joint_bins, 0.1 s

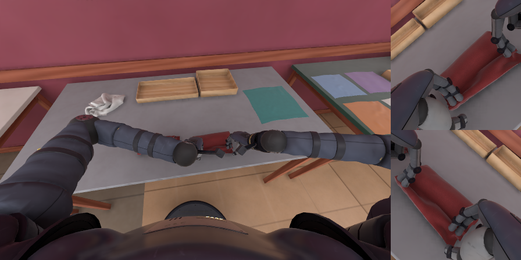R joints 76 65 -108 131 35 -47 67, 402 -170 38, -10 10 -99, 92 39 -5, 22, tips 15 28 125, 24 65 125, 6 65 125, -10 40 66, -21 39 59. L joints 67 22 -101 125 26 -88 105, 380 -19 38, -6 -13 -99, -99 9 5, 21, tips 15 -29 124, 23 -65 125, 6 -65 125, -10 -40 66, -21 -39 60. Torso joints 684. Base. Head 0 54. Camera 123 0 585, 58 0 -81, 0 -100 0

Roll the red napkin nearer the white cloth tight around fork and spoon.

128 128 128 128 128 128 128 62 128 126 128 128 130 128 128 130 128 128 128 128 128 128 128 128 128 128 128 128 128 128 57 128 128 128 128 128 128 128 128 128 128 128 128 128 128 128 128 128 128 128 128 128
